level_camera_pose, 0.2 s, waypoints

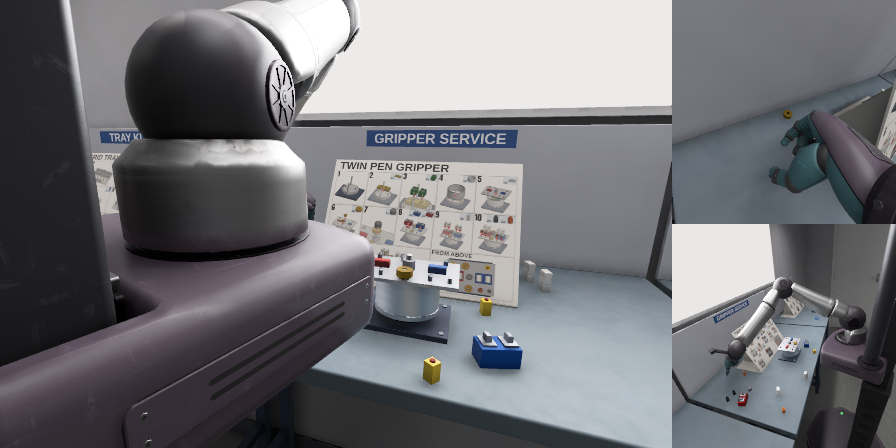R -103 220 936, -12 93 36, 95 0 32, 21, tips 15 22 124, 15 72 125, 6 43 74, -10 40 66, -21 39 60. Base. Camera 311, 0 23 97, 100 -1 0
R474555484488593536595500532021t500500500i500500500m500500500r500500500l500500500 B500500500

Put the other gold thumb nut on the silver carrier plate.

R497560501503589546600500493021r500500499
